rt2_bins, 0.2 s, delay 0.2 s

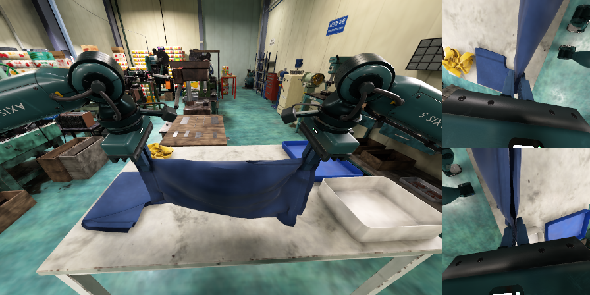R 391 -269 305, 25 -3 -97, 96 -9 25, 5. L 442 130 307, 25 -2 -97, -96 10 -25, 9. Base. Head -8 30. Camera 119 -12 529, 86 -12 -50, -14 -99 0

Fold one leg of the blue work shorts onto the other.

0 112 130 115 130 141 128 255 111 130 116 128 141 128 255 128 128 128 128 128
